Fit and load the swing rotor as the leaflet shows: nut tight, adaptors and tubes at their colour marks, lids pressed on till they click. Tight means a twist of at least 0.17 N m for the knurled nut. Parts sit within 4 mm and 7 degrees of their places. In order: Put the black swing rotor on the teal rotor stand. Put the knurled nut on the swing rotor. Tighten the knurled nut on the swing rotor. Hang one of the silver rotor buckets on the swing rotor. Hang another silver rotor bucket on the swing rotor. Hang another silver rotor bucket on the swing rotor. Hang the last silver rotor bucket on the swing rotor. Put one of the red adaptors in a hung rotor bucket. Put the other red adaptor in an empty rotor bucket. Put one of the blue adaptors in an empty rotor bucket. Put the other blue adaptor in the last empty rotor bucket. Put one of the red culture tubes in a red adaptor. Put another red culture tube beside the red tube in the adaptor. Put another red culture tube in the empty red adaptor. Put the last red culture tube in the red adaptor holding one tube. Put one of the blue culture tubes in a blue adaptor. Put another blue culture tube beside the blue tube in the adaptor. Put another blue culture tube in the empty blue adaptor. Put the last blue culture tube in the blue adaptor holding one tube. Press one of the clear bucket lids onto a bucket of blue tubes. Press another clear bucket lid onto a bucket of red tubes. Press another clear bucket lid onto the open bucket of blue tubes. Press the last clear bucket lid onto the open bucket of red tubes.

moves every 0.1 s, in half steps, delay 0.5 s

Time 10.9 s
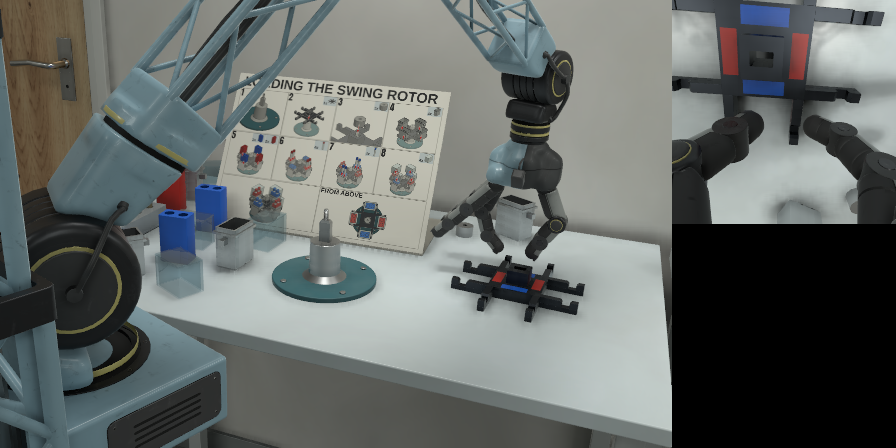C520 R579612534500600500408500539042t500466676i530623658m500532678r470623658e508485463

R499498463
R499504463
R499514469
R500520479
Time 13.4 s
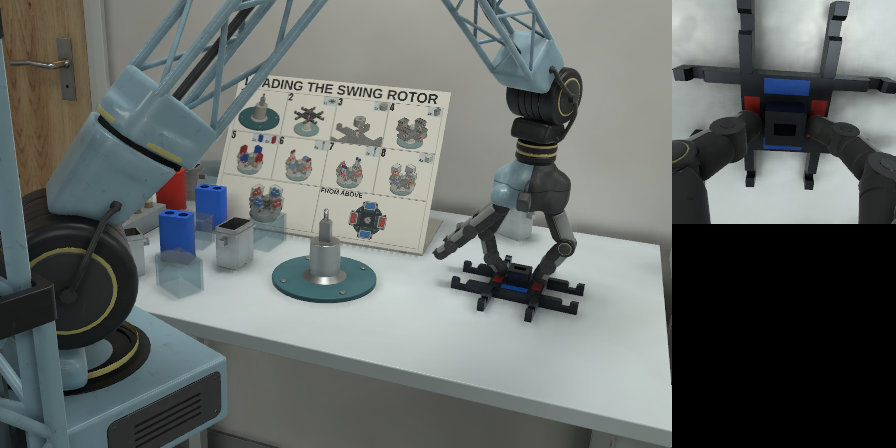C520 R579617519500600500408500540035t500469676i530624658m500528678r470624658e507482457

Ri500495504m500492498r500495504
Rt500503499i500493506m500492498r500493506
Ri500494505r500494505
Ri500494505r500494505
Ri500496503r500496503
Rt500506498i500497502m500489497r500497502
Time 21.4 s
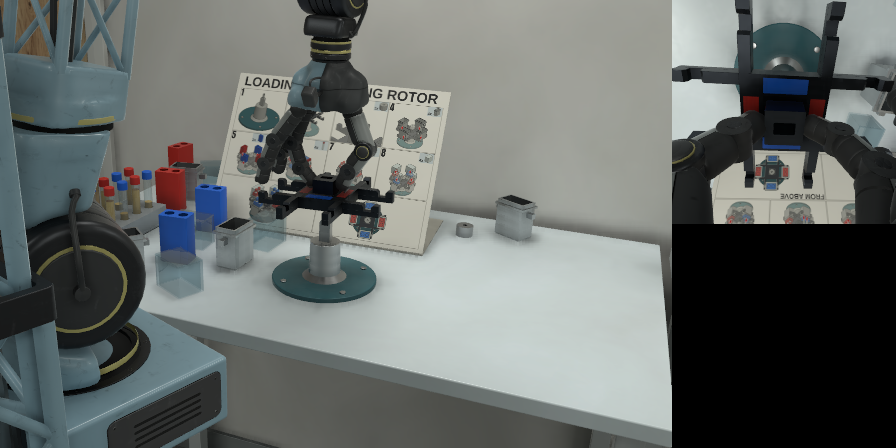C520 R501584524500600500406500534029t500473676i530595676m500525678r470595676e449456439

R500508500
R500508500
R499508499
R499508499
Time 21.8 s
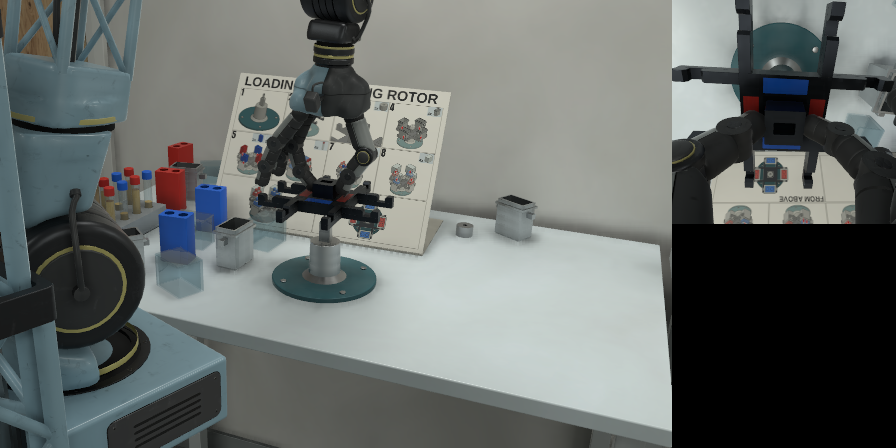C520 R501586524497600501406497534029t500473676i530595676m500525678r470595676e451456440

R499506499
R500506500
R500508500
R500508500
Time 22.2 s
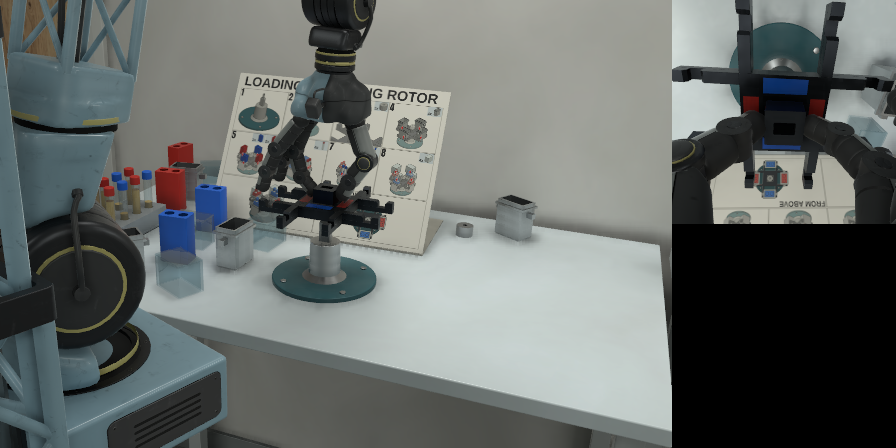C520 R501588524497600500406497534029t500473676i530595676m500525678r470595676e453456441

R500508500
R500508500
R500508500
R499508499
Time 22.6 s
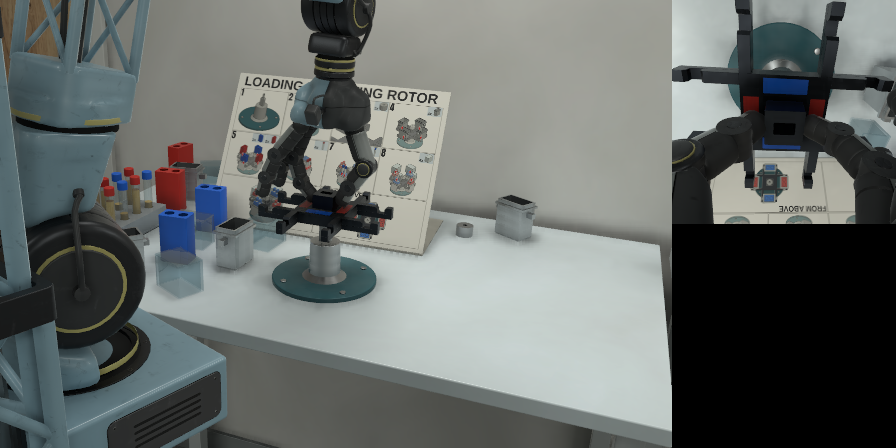C520 R501590524497600500406497534029t500473676i530595676m500525678r470595676e454457442

R500508500
R501508499
R501508499
R500508500
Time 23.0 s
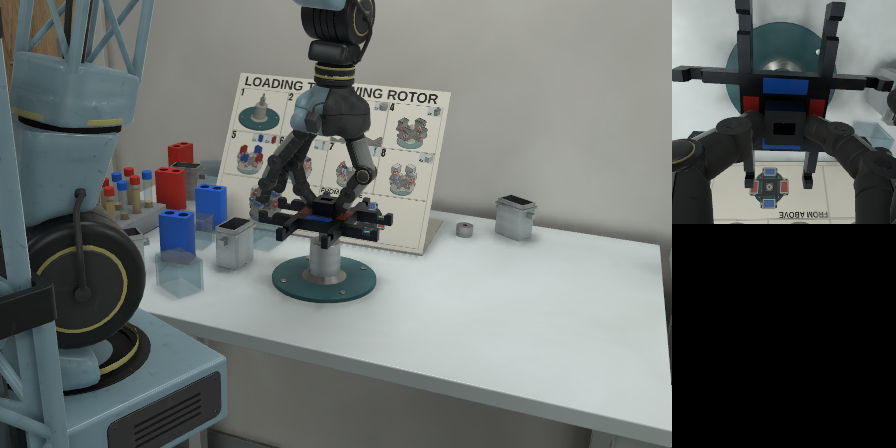C520 R501593524497600500406497534029t500473676i530595676m500525678r470595676e455457443

R500508500
R499508499
R499506499
R500508500
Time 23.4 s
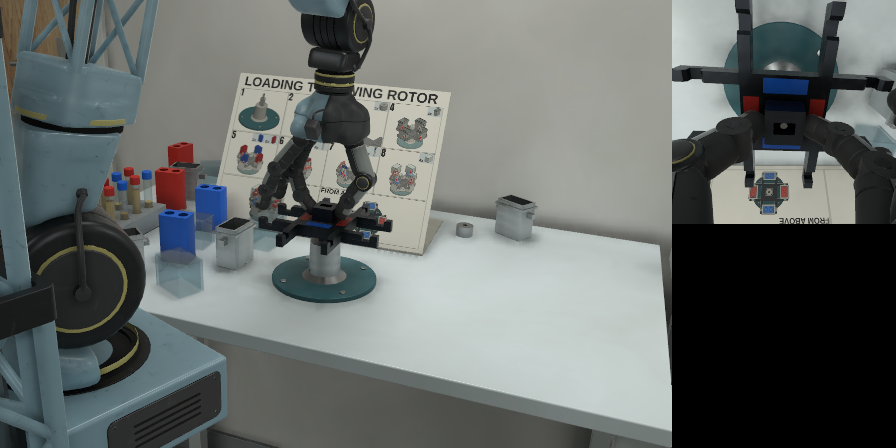C520 R501596524497600500406497534029t500473676i530595676m500525678r470595676e457457444

R500508500
R499506499
R499504499
R499504499
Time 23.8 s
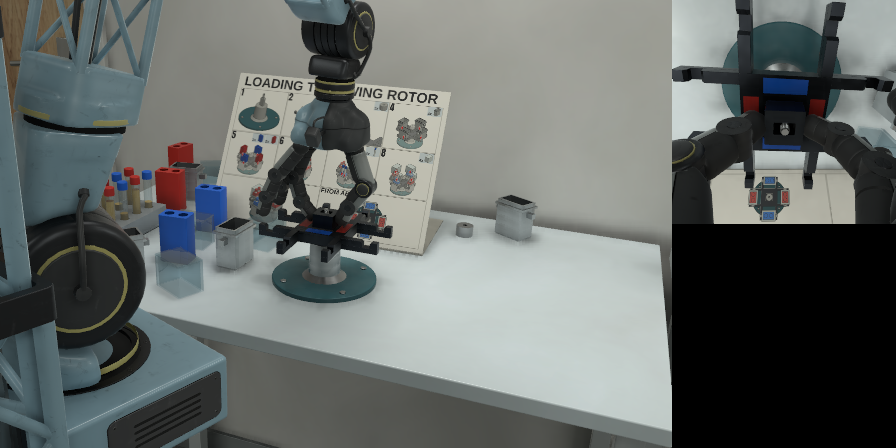C520 R501598524497600500406497534029t500473676i530595676m500525678r470595676e458458445

R500496500
hold
hold
hold
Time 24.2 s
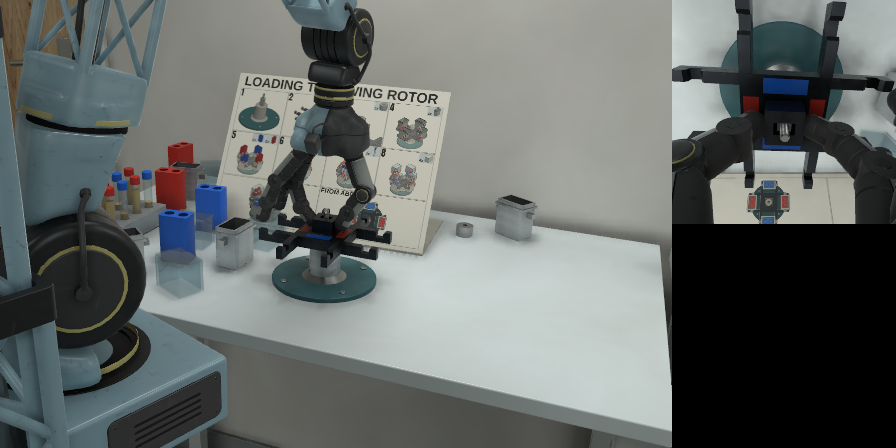C520 R501600524497600500406497534029t500473676i530595676m500525678r470595676e459458445

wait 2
R499500499t500507498m500490497
Rt500502500m500498500
Rt500499500m500501500
hold
Rt500499500m500501500
Rt500499500
Rt500496500m500504500
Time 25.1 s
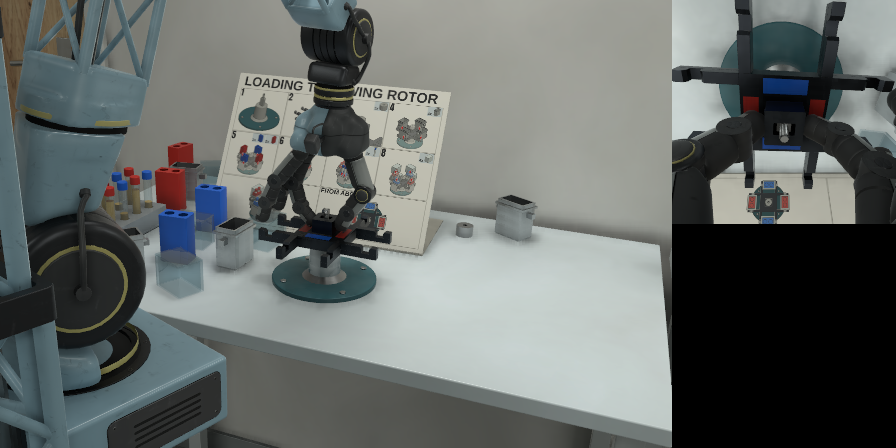C520 R501600524497600500406497534031t500472676i530595676m500526679r470595676e459458445

Rt500492499i500512494m500507499r500512494
Rt500491499i500520489r500520489
Rt500495500i500520488r500520488
Ri500517488m500502500r500517488
Ri500512491r500512491
Rt500501500i500509493r500509493
hold
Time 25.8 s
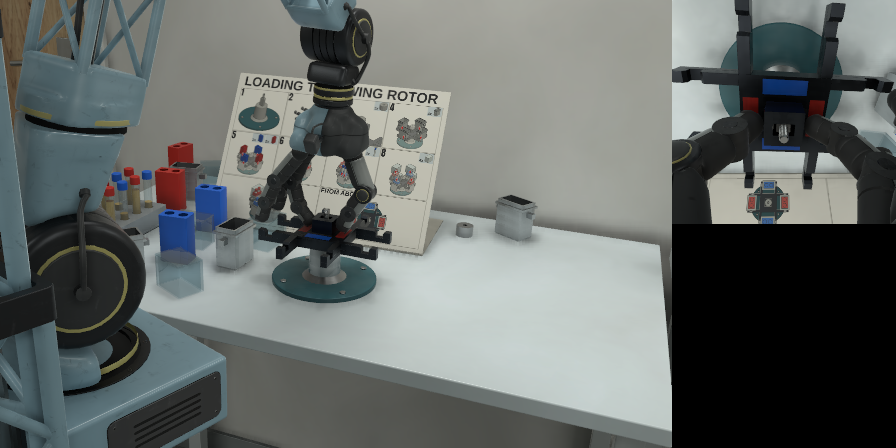C520 R501600524497600500406497534041t500467676i530600674m500531678r470600674e459458445

hold
R500490500500502500500i500501499r500501499
R500480500500506500500
R500462500500508497500
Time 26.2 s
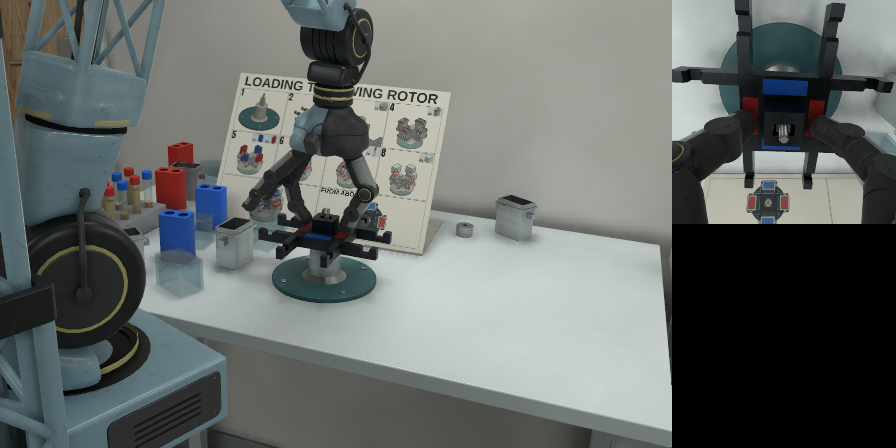C520 R501600524497600500406497534047t500463676i530622660m500534678r470622660e459458445

R501450499500512497500
R507446499500522497500
R520454501499530499500
R528468504499534499500
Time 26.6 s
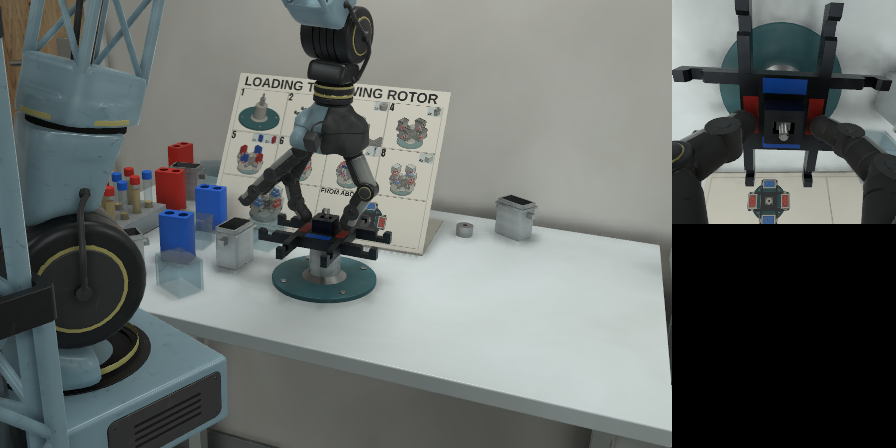C520 R501598524497600500407497536047t500463676i530624657m500534678r470624657e458458444

R530482503499536499500
R532490503499538499500
R537494502499538501500
R537496502500536500500
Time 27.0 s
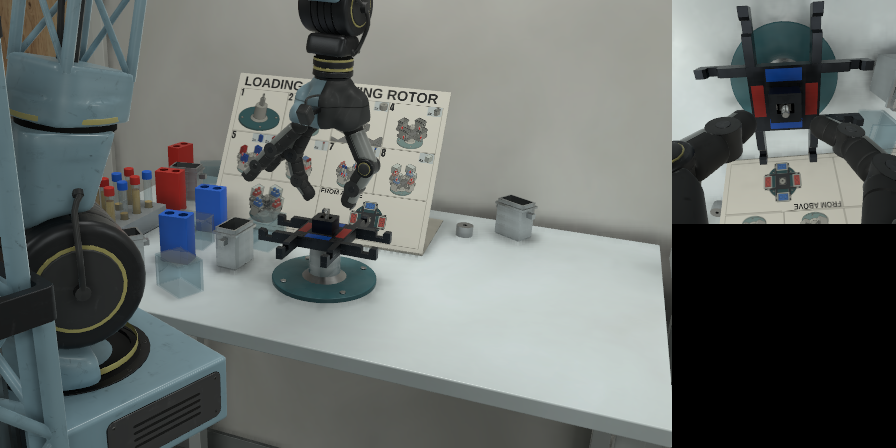C520 R503587524499600501413499550047t500464676i530625657m500534678r470625657e452456440

R535496503500536500500
R534496505500538500500
R535500503500538500500
R534500502499536499500
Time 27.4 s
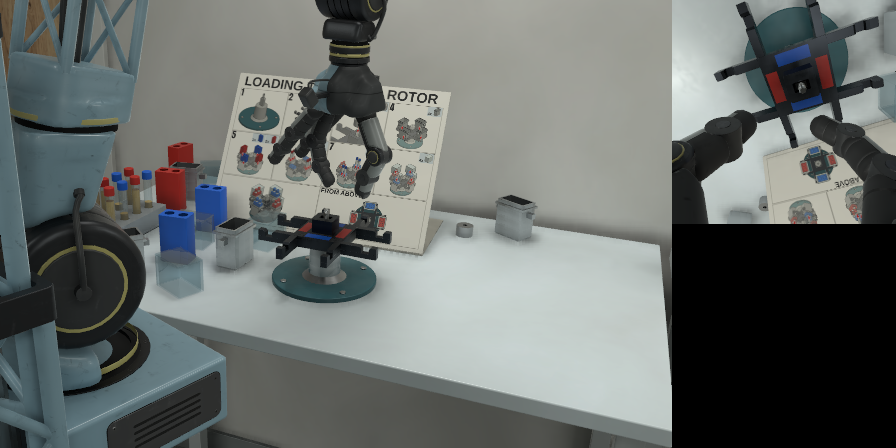C520 R510584525500600500431500572047t500464676i530625657m500534678r470625657e454457442

R534496502499536499500
R535498503500536500500
R537496505501536499500
R535498503501536499500
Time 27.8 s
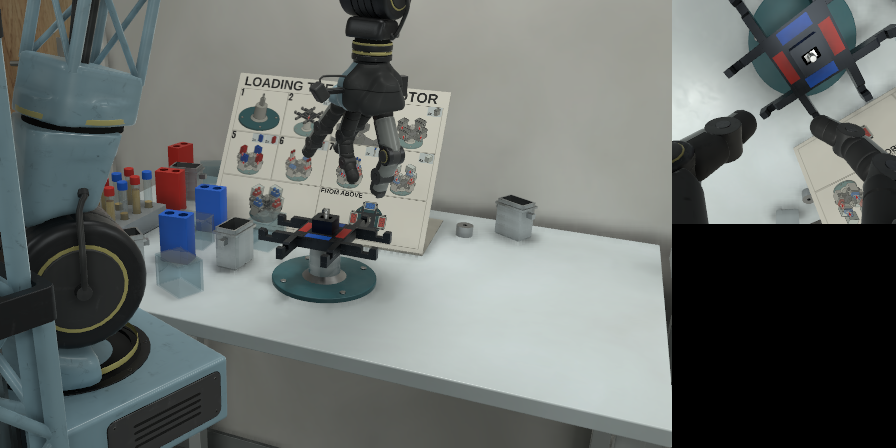C520 R517584525499600500454500589047t500464676i530625657m500534678r470625657e458458444

R534498505500536500500
R534498502500538500500
R534496502500538500500
R533496500500536500500
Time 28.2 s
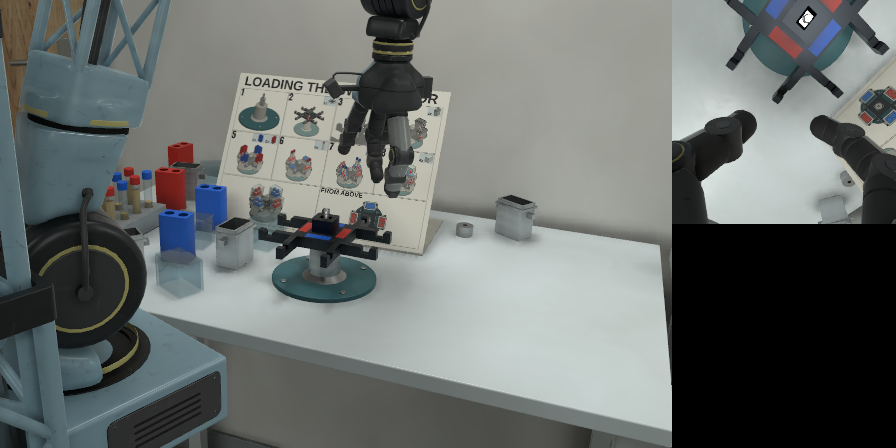C520 R525583526500600500480500598047t500464676i530625657m500534678r470625657e462459446

R534500505500536500500
R534500505501536499500
R534500502500536497500
R534498502499538499500
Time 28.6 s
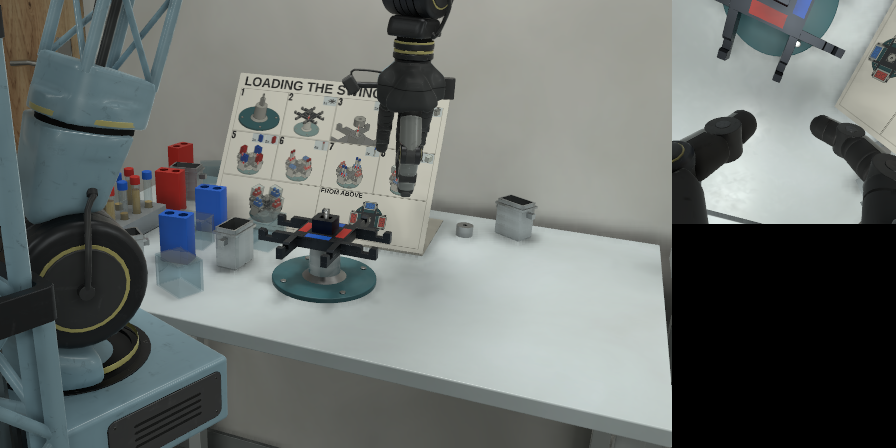C520 R532582527500600500508500600047t500464676i530625657m500534678r470625657e466460449

R532498506500538500500
R532496509500536500500
R529498509500536500500
R528502513499536499500
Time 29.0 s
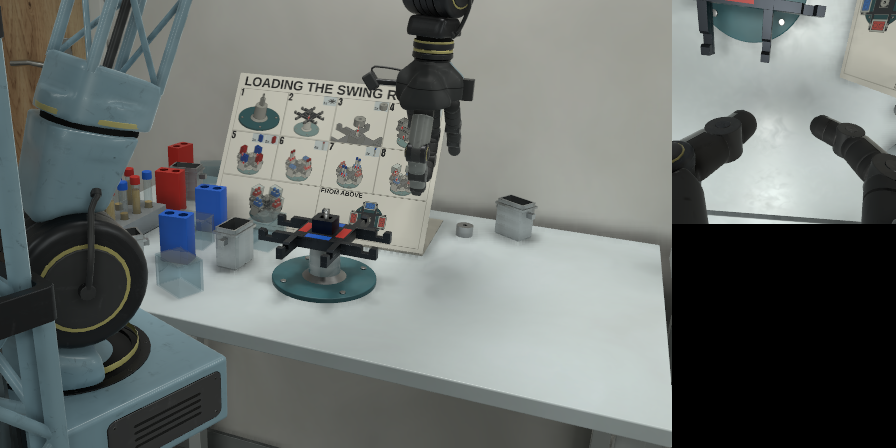C520 R540582527500600500535500594047t500464676i530625657m500534678r470625657e469462451

R526502514500536497500
R526502520500536497500
R524504521499536499500
R523504522499538499500
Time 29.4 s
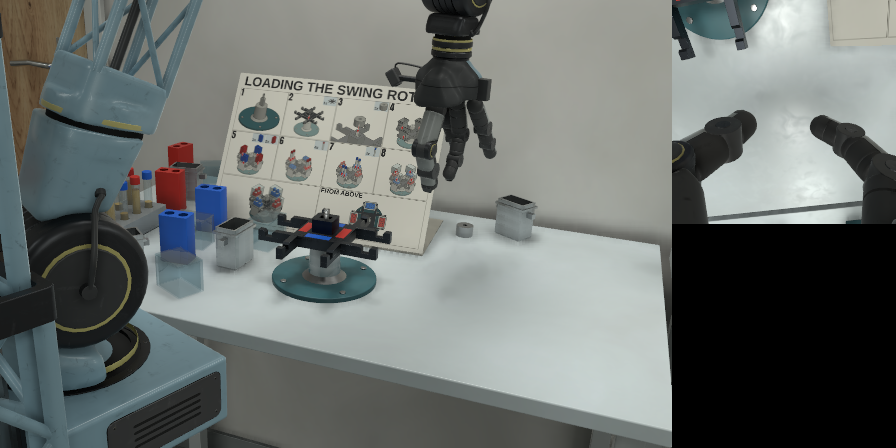C520 R547582529499600500560501580047t500464676i530625657m500534678r470625657e473464455

R520504522499538499500
R521504524499536499500
R523504525499536499500
R523504522499536499500
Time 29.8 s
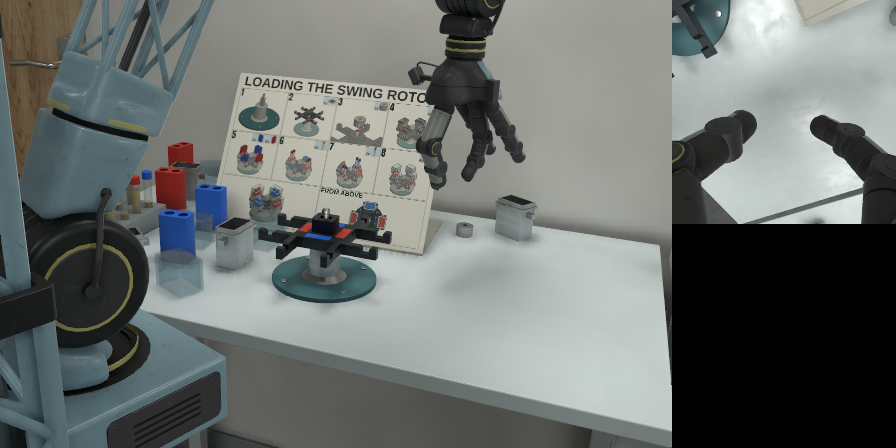C520 R552583533500600499580500560047t500464676i530625657m500534678r470625657e476466460

R523504522500536500500
R523504525500536500500
R524504524499536499500
R521504524499536499500
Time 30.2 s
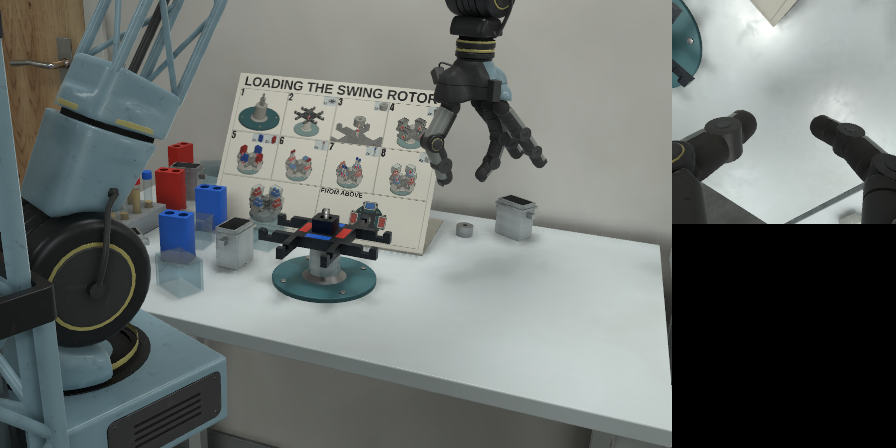C520 R557583538501600497594500535047t500464676i530625657m500534678r470625657e479470466

R524504524499538499500
R526504523499538499500
R524502521499536501500
R522502521499536501500
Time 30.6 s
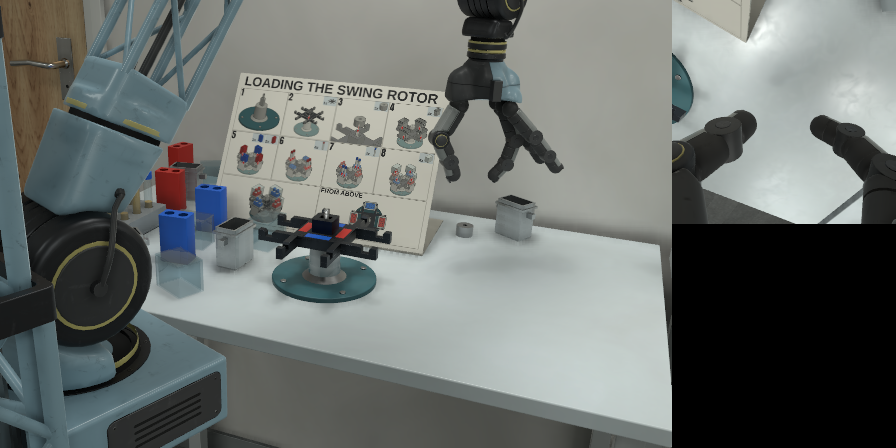C520 R562584543500600496600500508047t500464676i530625657m500534678r470625657e483474472

R522506521499536499500
R521504524499536499500
R521502524499536501500
R523504522499536501500
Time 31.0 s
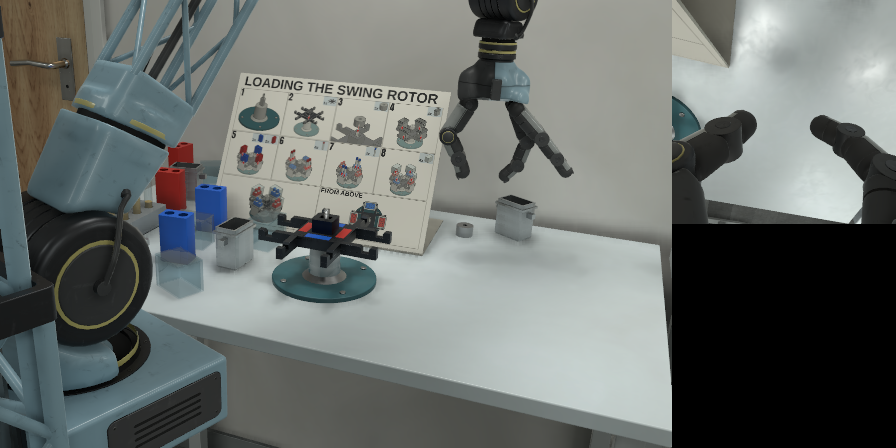C520 R567585548499600495598500480047t500464676i530625657m500534678r470625657e486479479

R522506521500536500500
R523504522500538500500
R523504522500538500500
R524504524499536501500
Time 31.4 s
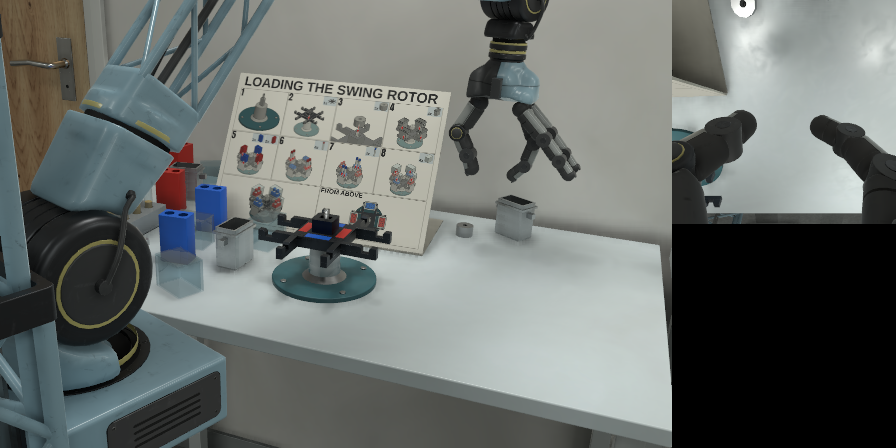C520 R572586553497600495589500454047t500464676i530625657m500534678r470625657e489484485

R521504524499536501500
R520510525500536500500
R513516526500536500500
R507522529499536501500
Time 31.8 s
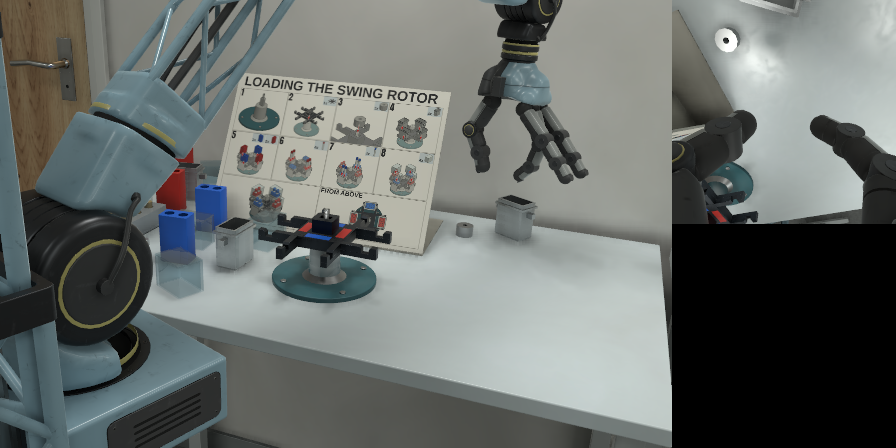C520 R577587558495600495572500430047t500464676i530625657m500534678r470625657e493490491

R500530533500536503500
R487542536501536501500
R474550537500534500500
R470550535500528500500
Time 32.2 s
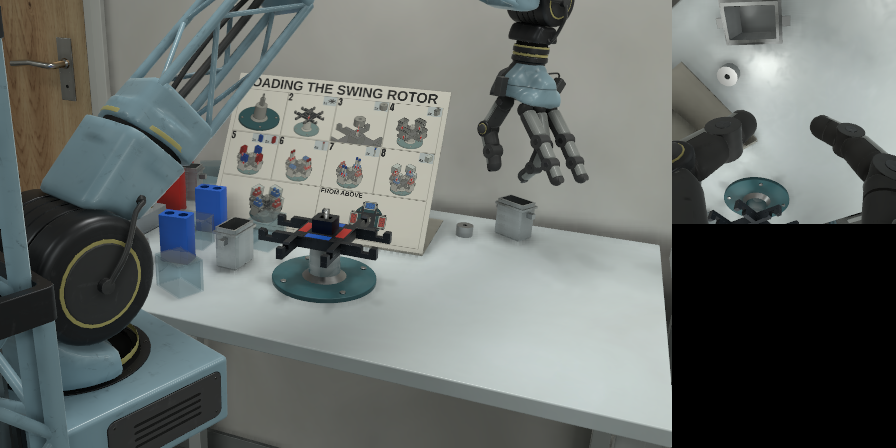C520 R581588563493600496550500414047t500464676i530625657m500534678r470625657e496497496

R474546531500522500500
R477538526501518501500
R481532520501514501500
R488524514500510500500e500506506
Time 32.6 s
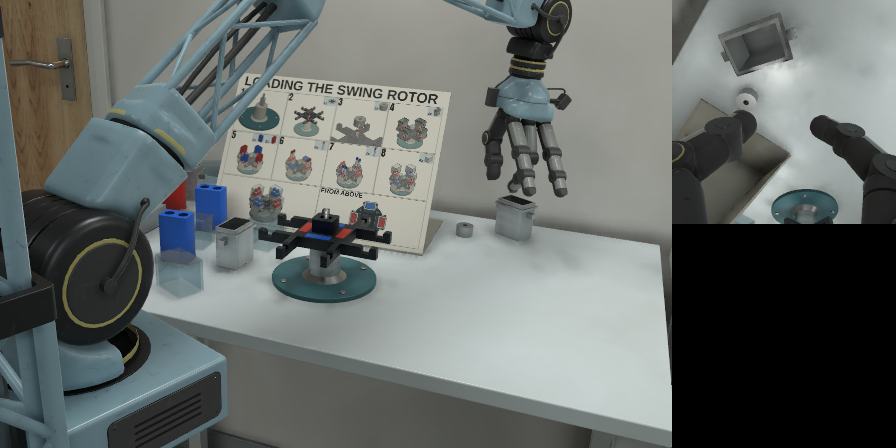C520 R578597571490600498525500403047t500464676i530625657m500534678r470625657e497503502

R491516511500506500500
R496506504500504500500
hold
R500498500
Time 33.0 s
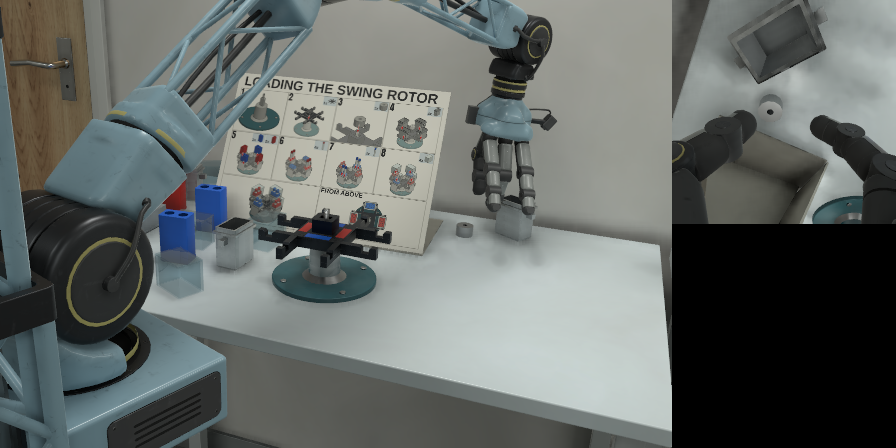C520 R573606577489599499511500401047t500464676i530625657m500534678r470625657e495506506

hold
hold
R499504499
R497506500
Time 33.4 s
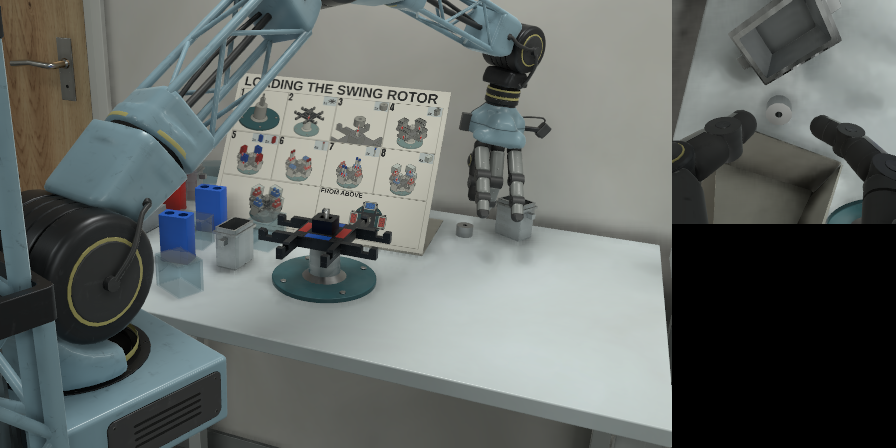C520 R572608578489599499507500400047t500464676i530625657m500534678r470625657e495506507

R496508501
R496508501
R496510501
R496510501
R494510500
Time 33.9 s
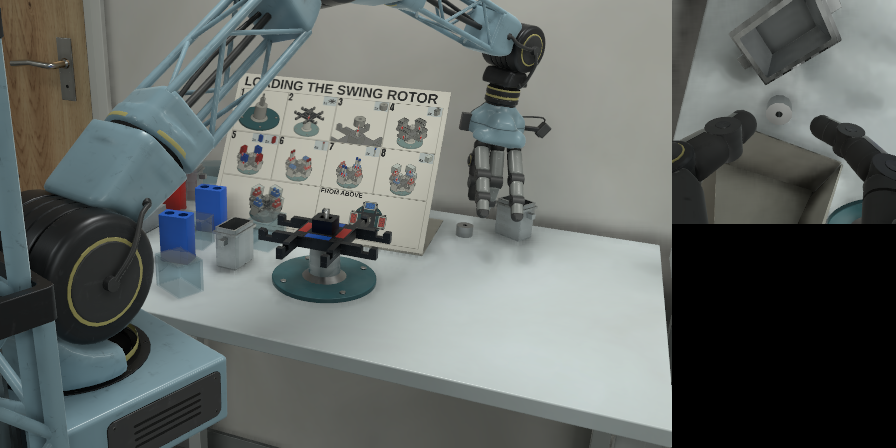C520 R572608578489599499507500400047t500464676i530625657m500534678r470625657e495506507

R494510500
R494510500
R496510501
R496510501
